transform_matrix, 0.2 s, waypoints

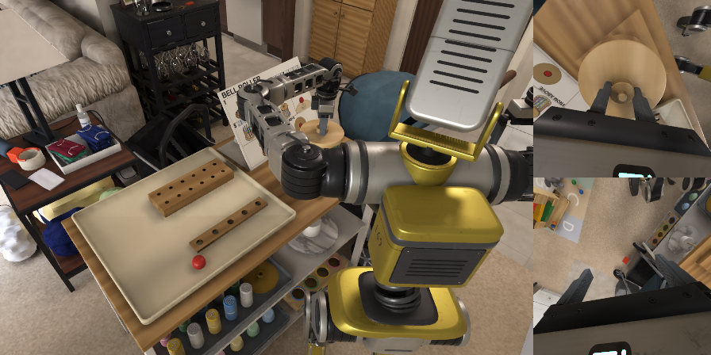R 297 -358 294, 0 0 -100, 0 100 0, 110. L 519 123 182, 0 -1 -100, -100 5 0, 37. Base. Camera -483 281 858, 74 2 -67, 3 -100 0
right matrix: -1.000 0.000 0.000 0.297 0.000 1.000 0.000 -0.358 0.000 0.000 -1.000 0.294; gripper: 0.110
left matrix: -0.053 -0.999 0.002 0.519 -0.999 0.053 -0.006 0.123 0.006 -0.003 -1.000 0.182; gripper: 0.037
base: 0.000 0.000 0.000

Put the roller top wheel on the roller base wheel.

right matrix: -1.000 0.000 0.000 0.298 0.000 1.000 0.000 -0.358 0.000 0.000 -1.000 0.294
left matrix: -0.044 -0.999 0.002 0.519 -0.999 0.044 0.003 0.123 -0.003 -0.002 -1.000 0.181; gripper: 0.051
